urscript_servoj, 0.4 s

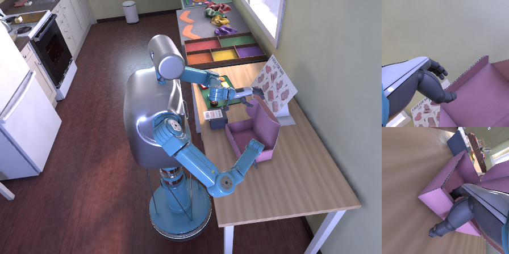R joints 47 36 -62 93 67 -57 -54, 471 -126 26, 25 -10 -96, -2 99 -11, 87, tips 16 -4 125, 21 94 126, 4 102 126. L joints 65 17 -73 124 -12 -103 71, 508 28 307, 64 1 -77, -77 -1 -64, 52, tips 15 -17 124, 21 -85 126, 4 -84 126. Torso joints 344. Base. Camera 133 -968 1166, 2 72 -70, 99 -11 -9
servoj([0.8270, 0.6366, -1.0817, 1.6242, 1.1749, -0.9955, -0.9364]) # right
rq_move(24) # right
set_thumb([0.016, -0.004, 0.125]) # right
set_index([0.021, 0.094, 0.126]) # right
set_middle([0.004, 0.102, 0.126]) # right
servoj([1.1293, 0.3036, -1.2659, 2.1671, -0.2133, -1.7961, 1.2348]) # left
rq_move(117) # left
set_thumb([0.015, -0.017, 0.124]) # left
set_index([0.021, -0.085, 0.126]) # left
set_middle([0.004, -0.084, 0.126]) # left
set_torso([0.344])
set_base([0.000, 0.000, 0.0000])

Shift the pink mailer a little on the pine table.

servoj([0.8591, 0.6901, -1.0201, 1.6452, 1.4339, -1.1028, -1.0667]) # right
rq_move(60) # right
set_thumb([0.015, 0.001, 0.125]) # right
set_index([0.021, 0.091, 0.126]) # right
set_middle([0.004, 0.096, 0.126]) # right
servoj([1.0404, 0.4153, -1.1394, 2.3102, 0.1115, -1.7512, 1.1325]) # left
rq_move(52) # left
set_thumb([0.015, -0.002, 0.124]) # left
set_index([0.021, -0.101, 0.126]) # left
set_middle([0.004, -0.098, 0.125]) # left
set_base([0.000, 0.000, 0.0002])
